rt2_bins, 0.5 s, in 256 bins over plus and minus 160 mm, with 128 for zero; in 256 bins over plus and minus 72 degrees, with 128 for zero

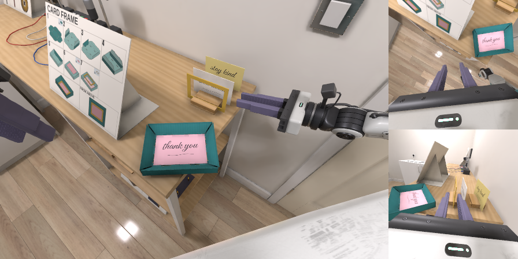R 492 -270 101, 72 66 -20, 67 -74 -3, 25. L 396 200 227, 24 -6 -97, -23 -97 0, 40. Base. Head -16 52. Camera 142 -20 477, 59 -16 -79, -27 -96 0

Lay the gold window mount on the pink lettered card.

0 131 126 127 126 122 128 206 128 128 128 128 128 128 175 128 128 128 128 128
